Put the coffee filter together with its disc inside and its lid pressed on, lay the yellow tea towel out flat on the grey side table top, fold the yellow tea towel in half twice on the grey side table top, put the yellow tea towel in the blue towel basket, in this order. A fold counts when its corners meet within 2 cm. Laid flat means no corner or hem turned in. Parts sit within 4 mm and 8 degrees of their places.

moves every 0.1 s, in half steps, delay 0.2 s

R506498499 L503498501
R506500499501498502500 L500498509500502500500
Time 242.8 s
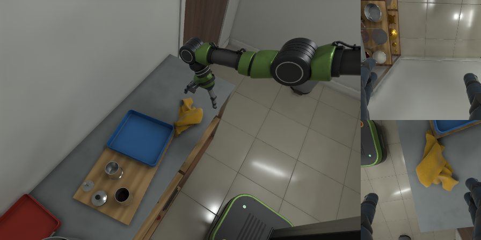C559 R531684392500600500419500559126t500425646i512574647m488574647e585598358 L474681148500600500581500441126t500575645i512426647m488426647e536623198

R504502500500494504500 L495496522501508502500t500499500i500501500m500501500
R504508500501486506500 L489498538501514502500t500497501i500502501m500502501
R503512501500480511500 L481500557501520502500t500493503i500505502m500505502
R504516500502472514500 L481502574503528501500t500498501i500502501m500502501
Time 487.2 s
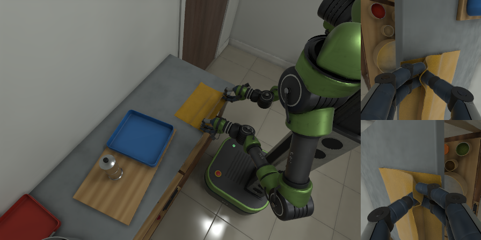C559 R575738438444574536562567460000t500494645i512501646m488502647e687679452 L541738385444574536437433540000t500506645i512498647m488498647e597674281

hold
R500500500
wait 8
R497496503 L497496503
R494492507t500526484 L494492505
R493488508t500519489i500487492m500485491 L490488507t500481488i500514491m500515491
R492488506t500508496i500498497m500496496 L491488504t500492496i500504497m500504497
R495488504t500490500i500514500m500512499 L495488502t500509500i500488500m500488500
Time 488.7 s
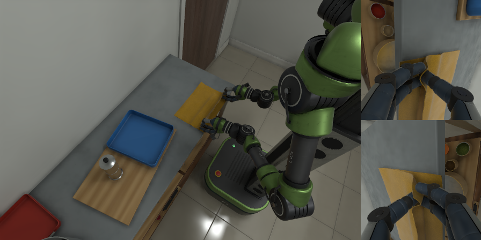C559 R574737438444574536562567460000t500494645i512501646m488502647e687679451 L540737385444574536437433540000t500506645i512498647m488498647e598674281

R500488500t500496501i500507501m500505500 L499490498t500503501i500494500m500494500
R506488495t500487501i500515501m500513500 L506488495t500513501i500486500m500486500
R513488490t500494501i500507501m500506501 L514488492t500505500i500494500m500495500
R518486487t500488500i500513500m500512500 L521486488t500511500i500489500m500489500
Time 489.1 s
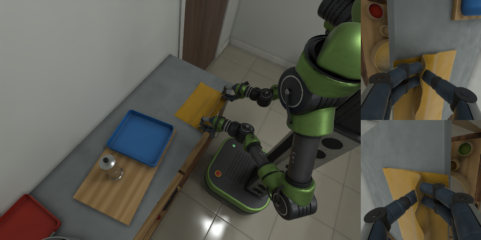C559 R573735439444574536562567460003t500489645i512509646m488509646e688679450 L539736386444575536437433540002t500510645i512492646m488491647e600674281

R523482488t500497500i500504500m500504500 L525482487t500503500i500497500m500497500
R521472488t500491500i500510500m500510500 L521472488t500510500i500490500m500490500
R516464491t500485500i500515500m500516500 L516464491t500516500i500484500m500484500
R506466495499500498500t500484500i500516500m500517500 L508468494501498497500t500517500i500482500m500482500
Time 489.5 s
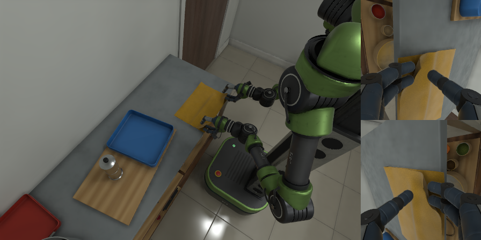C559 R576733437444574536562567460023t500479646i512520647m488519646e688678455 L542733384444574536437433540021t500520646i512482646m488482647e595672278

R500474500498500496500t500499500i500501500m500502500 L503476497500496496500t500501500i500498500m500498500
R491474504494500492500t500497500i500504500m500504500 L493480499501490487500t500503500i500496500m500496500
R484470509492500488500t500496500i500504500m500504500 L487476499499486478500t500504500i500496500m500496500
R479472512489498485500t500485500i500515500m500514500 L484474503501480473500t500515500i500485500m500486500
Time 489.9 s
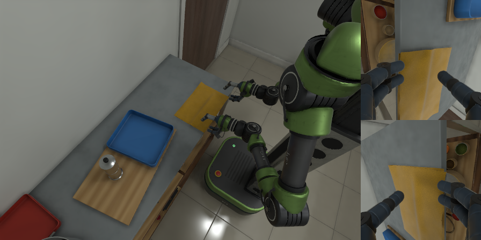C559 R578727436444575536563566460050t500466646i512533647m488533647e688676458 L544728383444575536436434539050t500534646i512467647m488467647e590670275

R476478515486498484500t500485500i500515500m500514500 L487476506502476471500t500515500i500485500m500485500
R474488516486496484500m500511500 L493486510502472471500
R473498514485496485500 L499496513502470471500
R473506512485494485500 L504504514502468471500
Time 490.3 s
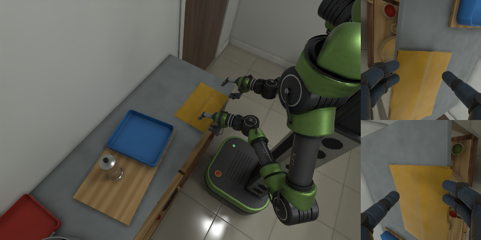C559 R575723438451581531568558456069t500456646i512543647m488542647e692677450 L542724383452582530424444532069t500544646i512458647m488458647e599671278

R472508510485494485500 L507506515502468471500
R473508512484494483500 L507506515502468471500
R471506513484494483500 L509504516502468471500
R471506513484496483500 L507504515502468471500
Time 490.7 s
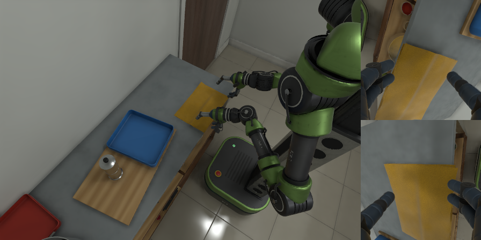C559 R570724440458588522575547454080t500451646i512548647m488548647e691680438 L542724385462589524411458515079t500549646i512453647m488452647e599677286

R473506512485496485500 L507504515502468471500
R473506512485494485500 L507504515502468471500
R473506512485494485500 L507504515502468471500
R472506510485494485500 L507504516503468472500
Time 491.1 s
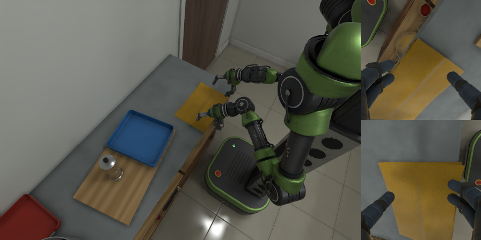C559 R566725442467593512580535452080t500451646i512548647m488548647e685683429 L544725387474595520403474497079t500549646i512453647m488452647e599682295

R474508510484494483500 L507504515501468473500
R474508511484494483500 L507504515500468471500
R473508512484494483500 L506504513502468471500
R473508512485494485500 L506504513502468471500
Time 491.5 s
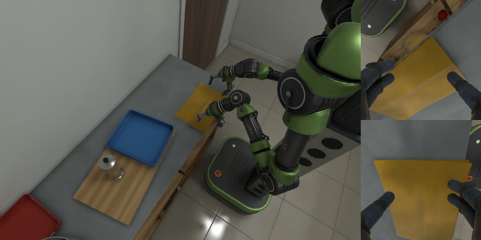C559 R561727444475597502585523452080t500451646i512548647m488548647e675687425 L545726390487598517403491478079t500549646i512453647m488452647e599685304

R473508512485496485500 L506504513502468471500
R473508512484496483500 L506504513502468471500
R473506512484494483500 L507504515503468472500
R474508511485494485500 L506506513501470473500
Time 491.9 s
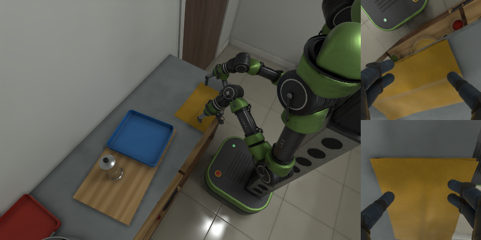C559 R557729445485599492588510453080t500451646i512548647m488548647e664690425 L547727392501598517409508460079t500549646i512453647m488452647e598688313

R476506511487496486500 L505504511502472475500
R484504507491498491500 L503502507501480482500
R491502504495498494500 L506500504501486488500
hold
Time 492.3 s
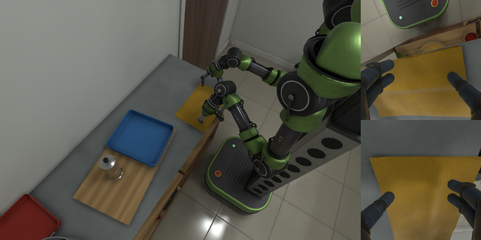C559 R552730447494598483590497456080t500451646i512548647m488548647e653691426 L548728395513597520420522444079t500549646i512453647m488452647e596690321

hold
hold
hold
R501512502 L502512499
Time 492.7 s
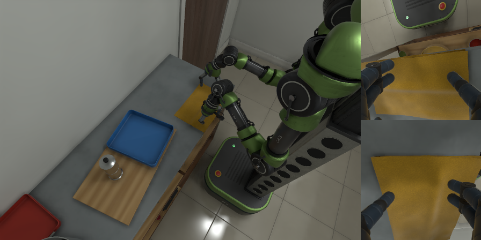C559 R551731448498598480590493456080t500451646i512548647m488548647e649691427 L548728395517596522425527439079t500549646i512453647m488452647e595690322

R499524503 L503526497
R503532501 L503534497
R504534498 L502534499
R504532498 L500528500
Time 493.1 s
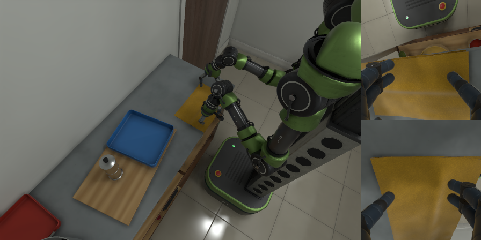C559 R551733448498598480590493456080t500451646i512548647m488548647e649691427 L548730395517596522425527439079t500549646i512453647m488452647e595690322

R502528499 L500524500
R502520499 L502516499
R502514499 L502512499
hold
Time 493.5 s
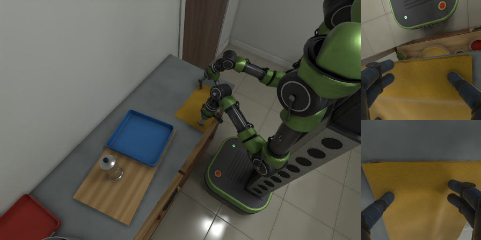C559 R551738448498598480590493456080t500451646i512548647m488548647e650691427 L548736395517596521425527439079t500549646i512453647m488452647e596690321

hold
Lt500501500
hold
hold
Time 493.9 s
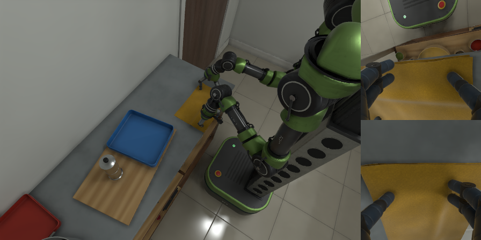C559 R551740448497598481590494456080t500451646i512548647m488548647e651691427 L548737395516596521425526439079t500548646i512453647m488452647e596690321

R499504503498504496500 L492504501502504499500
R498504505498508496500 L481504506502508499500t500502500
R495502509498512496500t500499500 L468504512503512501500
R496502511496516495500 L462504517503516501500
R496502511496518495500 L459504516503516501500t500503500
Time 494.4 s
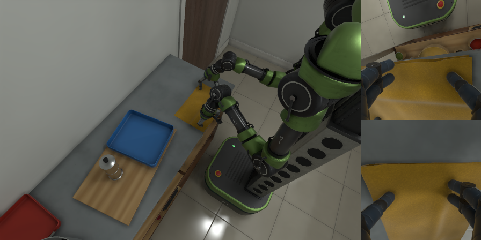C559 R551739448497598481589494455079t500452646i512548647m488548647e650691427 L547737395516596521424526441078t500548645i512453647m488452647e596690322

R496502511498518495500 L457506517503518501500
R497502508498518495500 L455506516503518501500t500504500
R497502508498520495500t500499500 L453504517503520503500
R497502508498522495500 L448506517503522503500
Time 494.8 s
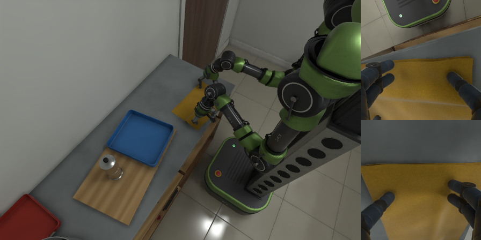C559 R550739450496598479584492447079t500451646i512548647m488548647e649691427 L540737398517596520418525448078t500548645i512453647m488452647e594691326

R499502507498524495500t500498500 L445506520503522503500t500504500
R498502505498524495500t500498500 L444506523503522503500t500504500
R500500504498524495500 L447504524503524503500
R499500503497524493500 L448504526503524503500t500504500
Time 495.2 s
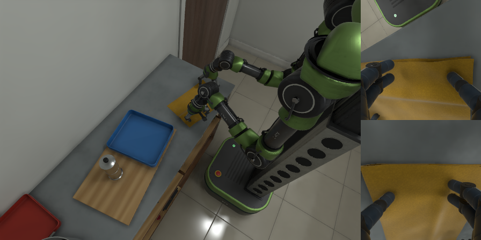C559 R549739451495598479577490437079t500451646i512548647m488548647e647691428 L532737401517597519412524459079t500548645i512453647m488452647e590691331

R500500500495526494500 L451504528503526503500t500504500
R501500497495526494500 L451504528503526503500
R503502497496526495500 L451504528503526503500
R503502492498528495500 L455504527505526502500
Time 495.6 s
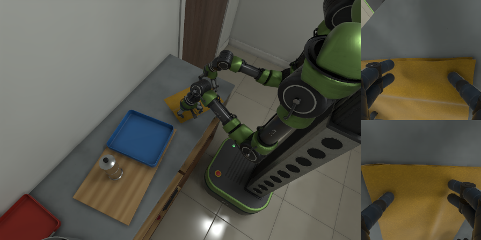C559 R548739452495597478567487427080t500450645i512548647m488548647e646691428 L523737406518597518407522472080t500549645i512453647m488452647e586691337

R504500489497528493500 L459506527503526503500
R507500486497528493500t500501500 L461506526503528503500
R508500488495526494500 L463506525503526503500
R507500490496520495500 L473504519503518501500t500502501
